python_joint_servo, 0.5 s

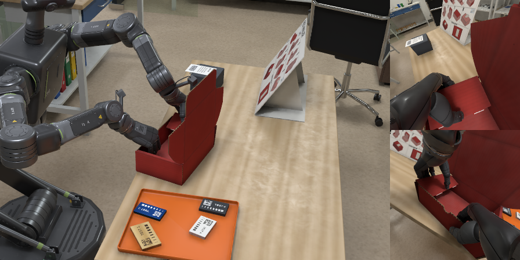R joints 107 67 -97 125 62 -52 73, 501 -190 38, 2 34 -94, 100 3 3, 0, tips 17 45 123, 19 58 126, 4 54 125, -12 49 121, -28 50 109. L joints 121 -12 -115 57 90 -87 149, 628 -77 71, 30 -26 -92, -27 -94 18, 55, tips 11 -13 124, 20 -83 125, 4 -84 125, -12 -85 121, -27 -100 105. Torso joints 156. Base. Camera 786 -1613 1017, -8 84 -53, 99 12 4
right.servo_j([1.863, 1.168, -1.697, 2.181, 1.086, -0.911, 1.272])
right.gripper.move(0.000)
right.move_thumb(0.017, 0.045, 0.123)
right.move_index(0.019, 0.058, 0.126)
right.move_middle(0.004, 0.054, 0.125)
right.move_ring(-0.012, 0.049, 0.121)
right.move_little(-0.028, 0.050, 0.109)
left.servo_j([2.113, -0.216, -2.005, 0.998, 1.579, -1.512, 2.601])
left.gripper.move(0.055)
left.move_thumb(0.011, -0.013, 0.124)
left.move_index(0.020, -0.083, 0.125)
left.move_middle(0.004, -0.084, 0.125)
left.move_ring(-0.012, -0.085, 0.121)
left.move_little(-0.027, -0.100, 0.105)
torso.move(0.156)
base.move(0.000, 0.000, 0.000)

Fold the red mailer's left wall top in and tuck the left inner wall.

right.servo_j([1.869, 1.149, -1.694, 2.170, 1.105, -0.910, 1.253])
right.move_thumb(0.014, 0.060, 0.116)
right.move_index(0.020, 0.045, 0.122)
right.move_middle(0.004, 0.050, 0.124)
right.move_ring(-0.012, 0.048, 0.120)
right.move_little(-0.028, 0.051, 0.109)
left.servo_j([2.086, -0.175, -1.946, 1.058, 1.526, -1.625, 2.753])
left.gripper.move(0.042)
left.move_thumb(0.015, -0.042, 0.119)
left.move_index(0.021, -0.069, 0.124)
left.move_middle(0.005, -0.083, 0.125)
left.move_ring(-0.012, -0.081, 0.121)
left.move_little(-0.028, -0.096, 0.106)
torso.move(0.154)
